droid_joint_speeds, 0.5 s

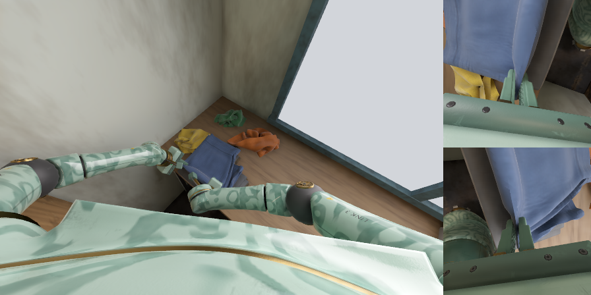R joints 38 -8 -106 68 41 -90 67, 304 74 860, 45 -7 -89, 78 -47 42, 8. L joints 33 45 -77 80 71 -35 -79, 400 232 858, 27 -36 -89, -78 46 -42, 8. Torso joints 539. Base. Head 8 58. Camera 87 10 1562, 52 7 -85, 14 -99 0

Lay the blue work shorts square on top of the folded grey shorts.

[-0.02, -0.03, -0.01, -0.05, -0.01, 0.04, -0.02, 0.96, 0.00, 0.00, -0.01, -0.02, 0.03, 0.00, -0.04, 0.96, 0.000, 0.000, 0.000, 0.000, 0.00, 0.00]
